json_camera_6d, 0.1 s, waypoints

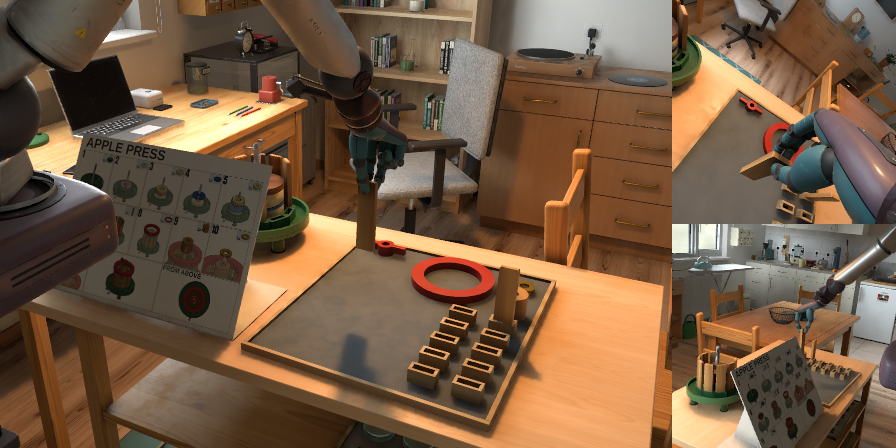R 54 -67 1125, -2 91 41, 50 -35 79, 7, tips 15 35 124, 23 57 126, 7 58 125, -10 41 64, -22 39 58. Base. Camera 651, 1 -91 -41
{"arm": {"position": [0.054, -0.067, 1.125], "rotation": [-0.866, -0.218, 0.450, 0.499, -0.348, 0.794], "gripper": 0.007, "thumb": [0.015, 0.035, 0.124], "index": [0.023, 0.057, 0.126], "middle": [0.007, 0.058, 0.125], "ring": [-0.010, 0.041, 0.064], "little": [-0.022, 0.039, 0.058]}, "base": [0.000, 0.000, 0.000]}

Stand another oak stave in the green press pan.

{"arm": {"position": [0.025, -0.141, 1.190], "rotation": [-0.667, -0.314, 0.676, 0.745, -0.269, 0.610], "gripper": 0.000, "thumb": [0.015, 0.039, 0.123], "index": [0.023, 0.056, 0.125], "middle": [0.006, 0.056, 0.125], "ring": [-0.010, 0.041, 0.065], "little": [-0.021, 0.039, 0.058]}, "base": [0.000, 0.000, 0.000]}
